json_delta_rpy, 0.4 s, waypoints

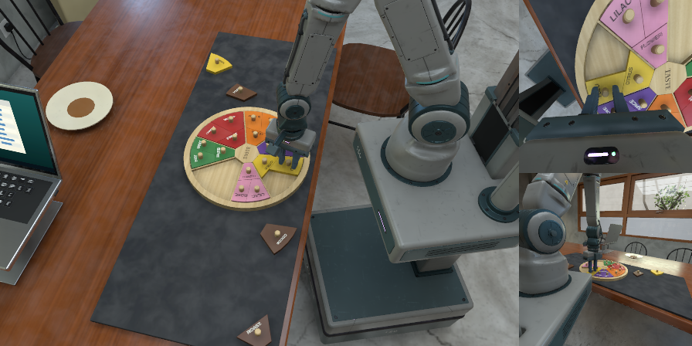R 349 -79 771, 0 0 -100, 84 -54 0, 25. Base. Camera 500 556 1661, -7 -56 -82, -99 13 -1

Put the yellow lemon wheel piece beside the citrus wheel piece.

{"arm": {"position": {"x": -0.3, "y": 0.2, "z": 6.5}, "rotation": {"roll": 0.1, "pitch": 0.0, "yaw": 0.0}, "grip": 0.21}, "base": {"forward": 0.0, "left": -0.1, "turn_left": 0.0}}
